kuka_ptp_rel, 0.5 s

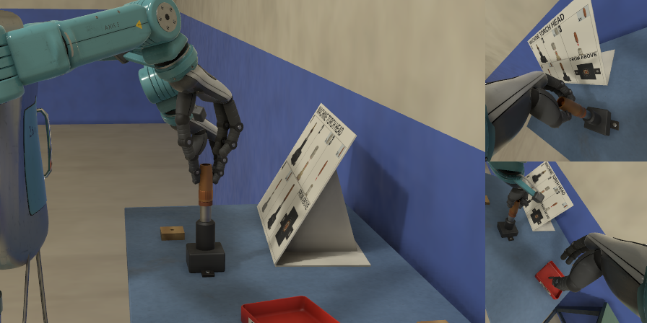R joints 129 80 -107 128 90 -64 22, 423 -287 295, 1 0 -100, 89 46 0, 40, tips 15 19 124, 24 74 125, 6 74 125. L joints 102 -1 -102 94 72 -107 140, 451 -2 180, 0 0 -100, -69 -72 0, 13, tips 4 -34 121, 28 -59 124, 12 -65 124. Torso joints 327. Base. Camera 302 -1498 545, 14 97 -22, 99 -14 2

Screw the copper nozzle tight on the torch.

R: PTP_REL {A1 0.04, A2 0.11, A3 0.04, A4 -0.26, A5 0.25, A6 -0.03, A7 -0.39}
R: GRIP(40.3)
L: PTP_REL {A1 3.32, A2 18.09, A3 -3.73, A4 18.76, A5 -15.63, A6 32.82, A7 -44.96}
L: GRIP(2.3)
L: SET_thumb({thumb_x 2.1, thumb_y 27.1, thumb_z 19.3})
L: SET_index({index_x 1.2, index_y -14.2, index_z 6.0})
L: SET_middle({middle_x 0.7, middle_y -14.5, middle_z 9.4})
SET_torso({t1 -1.0})
